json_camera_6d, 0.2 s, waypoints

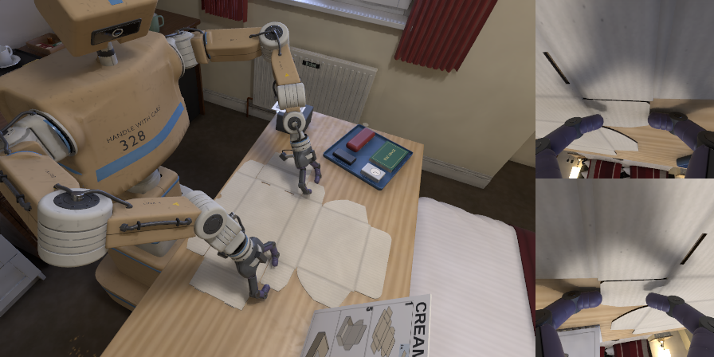R 13 251 765, 47 61 63, 31 -79 53, 48, tips 0 -33 129, 0 31 131. L 150 34 978, 31 87 38, 48 -49 73, 48, tips 0 34 129, 0 -31 130. Base. Camera 736, 7 -68 -73
{"right": {"position": [0.013, 0.251, 0.765], "rotation": [-0.823, 0.051, 0.565, 0.315, -0.788, 0.529], "gripper": 0.048, "thumb": [0.000, -0.033, 0.129], "index": [0.000, 0.031, 0.131]}, "left": {"position": [0.150, 0.034, 0.978], "rotation": [-0.821, 0.045, 0.569, 0.478, -0.490, 0.729], "gripper": 0.048, "thumb": [0.000, 0.034, 0.129], "index": [0.000, -0.031, 0.130]}, "base": [0.000, 0.000, 0.000]}

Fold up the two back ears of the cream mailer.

{"right": {"position": [0.015, 0.248, 0.768], "rotation": [-0.823, 0.045, 0.566, 0.312, -0.797, 0.517], "gripper": 0.046, "thumb": [0.000, -0.032, 0.131], "index": [0.000, 0.031, 0.131]}, "left": {"position": [0.148, 0.036, 0.975], "rotation": [-0.824, 0.044, 0.564, 0.478, -0.480, 0.736], "gripper": 0.047, "thumb": [0.000, 0.032, 0.131], "index": [0.000, -0.032, 0.131]}, "base": [0.000, 0.000, 0.000]}
